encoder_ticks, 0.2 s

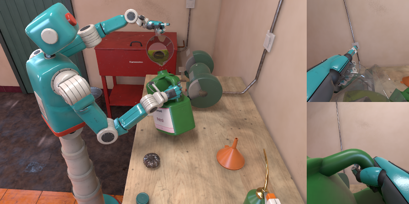R joints 14 8 24 111 31 -30 35, 428 -272 1156, 91 36 -21, 41 -76 50, 0, tips 24 43 68, 13 23 47, 4 22 47, -6 19 44, -14 19 43. L joints 110 -7 -78 26 112 -45 25, 482 -118 1317, 2 -73 -68, -94 23 -27, 0, tips 42 -63 52, 14 -25 42, 3 -25 40, -8 -25 38, -19 -29 37. Torso joints 494. Camera -166 -793 1657, 52 61 -60, 75 -66 -1
2211,2136,2326,3312,2400,1702,2446,0,24,43,68,13,23,47,4,22,47,-6,19,44,-14,19,43,3299,1970,1157,2343,3319,1531,2331,0,42,-63,52,14,-25,42,3,-25,40,-8,-25,38,-19,-29,37,494

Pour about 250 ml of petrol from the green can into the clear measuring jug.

2215,2134,2330,3317,2393,1687,2451,0,22,46,66,15,30,35,4,29,37,-6,27,34,-14,28,29,3293,1975,1167,2336,3327,1525,2323,0,42,-63,53,15,-27,39,3,-27,36,-8,-27,35,-19,-29,36,494
